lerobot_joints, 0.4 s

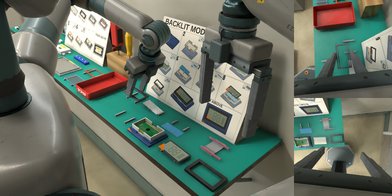R joints 99 11 -64 110 -71 113 -75, 442 14 229, 0 0 -100, 0 -100 0, 128. L joints -46 120 40 130 91 -94 -15, 430 460 66, -8 44 -90, 97 25 3, 49. Torso joints 605. Camera 90 -356 550, 37 78 -50, 90 -43 -1
{"right_j1.pos": 98.9, "right_j2.pos": 10.9, "right_j3.pos": -63.6, "right_j4.pos": 110.3, "right_j5.pos": -70.9, "right_j6.pos": 112.7, "right_j7.pos": -74.7, "right_grip.pos": 100, "left_j1.pos": -46.1, "left_j2.pos": 120.2, "left_j3.pos": 39.8, "left_j4.pos": 129.9, "left_j5.pos": 90.5, "left_j6.pos": -94.2, "left_j7.pos": -14.8, "left_grip.pos": 38, "t1.pos": 605.0}

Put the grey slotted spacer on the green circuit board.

{"right_j1.pos": 98.9, "right_j2.pos": 10.9, "right_j3.pos": -63.6, "right_j4.pos": 110.3, "right_j5.pos": -70.9, "right_j6.pos": 112.6, "right_j7.pos": -74.7, "right_grip.pos": 100, "left_j1.pos": -51.7, "left_j2.pos": 137.0, "left_j3.pos": 47.0, "left_j4.pos": 137.7, "left_j5.pos": 98.3, "left_j6.pos": -88.3, "left_j7.pos": 6.6, "left_grip.pos": 31, "t1.pos": 605.0}
